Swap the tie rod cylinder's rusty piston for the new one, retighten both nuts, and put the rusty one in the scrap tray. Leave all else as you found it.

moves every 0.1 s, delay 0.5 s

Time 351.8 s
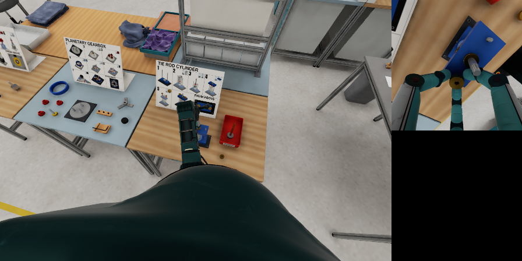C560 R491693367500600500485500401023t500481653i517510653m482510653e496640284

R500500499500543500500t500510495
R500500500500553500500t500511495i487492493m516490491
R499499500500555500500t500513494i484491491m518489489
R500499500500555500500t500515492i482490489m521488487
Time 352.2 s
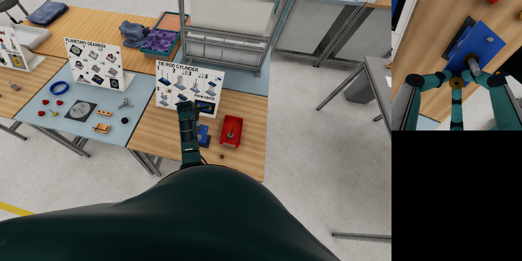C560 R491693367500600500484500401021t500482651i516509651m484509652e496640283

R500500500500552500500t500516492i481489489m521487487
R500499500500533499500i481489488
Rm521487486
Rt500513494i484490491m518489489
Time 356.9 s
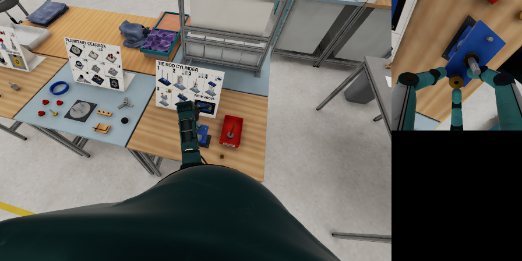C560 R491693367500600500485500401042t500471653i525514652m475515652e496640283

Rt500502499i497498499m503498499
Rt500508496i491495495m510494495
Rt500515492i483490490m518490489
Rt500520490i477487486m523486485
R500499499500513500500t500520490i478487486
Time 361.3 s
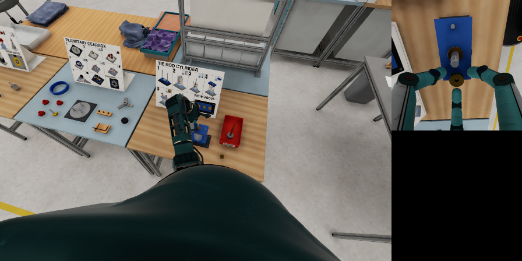C560 R491692367500600500438500422042t500471653i526515653m475514653e493637288

hold
hold
hold
hold
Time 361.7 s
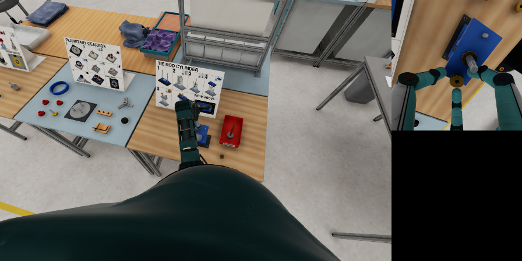C560 R491693367500600500479500402042t500471653i526515653m475514653e495639284

R500501499
hold
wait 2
Rt500506500i495497500m505497500
Rt500512500i490494500m510494500
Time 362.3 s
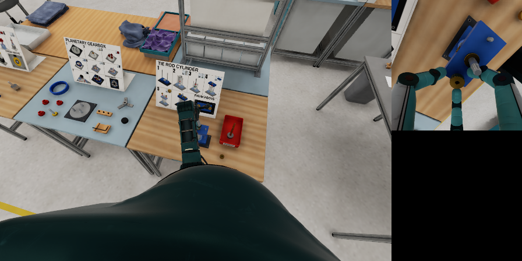C560 R491693367500600500484500401042t500471653i525515653m475514653e496640283

Rt500512500i489494500m511494500
Rt500505498i493496497m507496497
Rt500511494i485492492m514492492
Rt500517491i478487486m522487486
R500499500500512500500t500519491i478487486m523487486
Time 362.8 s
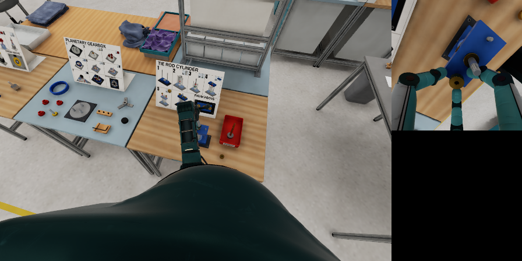C560 R491693367500600500484500401033t500476653i522513653m479512653e496640283

R500499499499534500500
R500499500499549500500
R500499500500555499500
R500499500500556499500m522487486
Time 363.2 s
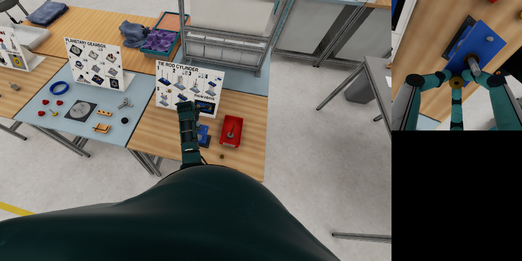C560 R491694367500600500484500401021t500482651i516509652m484509652e496640283

R500499500500555500500
R500499500500543499500
R500499500500521499500
hold
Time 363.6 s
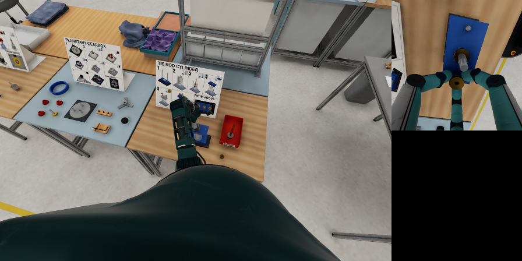C560 R491694367500600500429499430020t500482651i515509651m484509652e492636289

hold
hold
hold
hold
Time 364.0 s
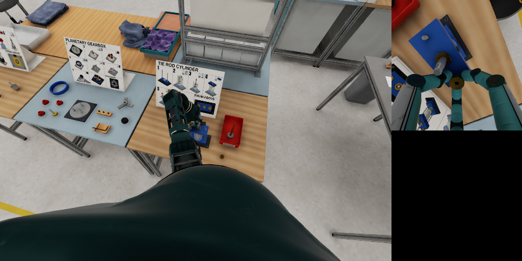C560 R491694366500600500402500483020t500482651i516509651m484509651e488628299

R500498500
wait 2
Rt500509496i489493494m512493494
Rt500499500i499500500m501500500
Ri501500500m499500500
Rt500499500i501501500m499501500
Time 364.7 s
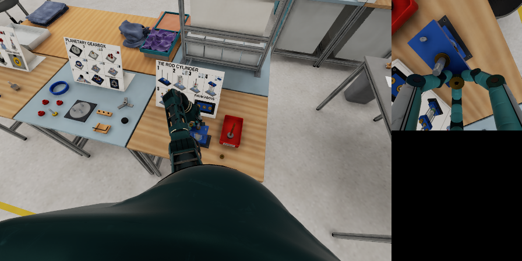C560 R491694366500600500402500483020t500482652i515509651m484509652e488628299

Rt500499499i501501499m499501499
Rt500498499i502501499m498501499
R500500500t500492500i507504500m493504500
Rt500492501
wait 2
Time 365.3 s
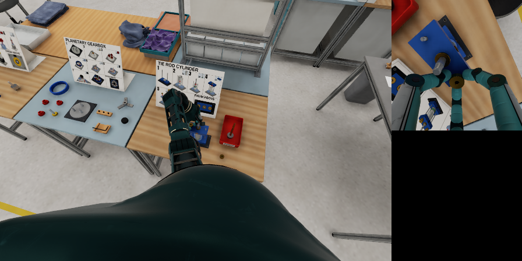C560 R491693367500600500402500482025t500480652i518510652m482510652e488628300

R500499500500496500500
R500497500500489500500t500499500
R500497500500478500500
R500499499500466500500
